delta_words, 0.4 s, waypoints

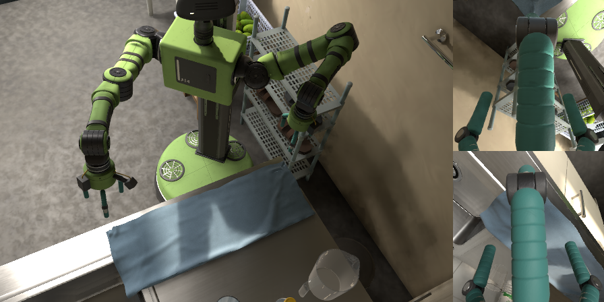R -301 1113 524, -3 96 -28, -27 26 93, 102. L 287 1122 783, -1 100 3, -98 0 -19, 102. Camera 2169, 4 84 54, 100 -5 0

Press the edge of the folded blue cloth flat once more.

done
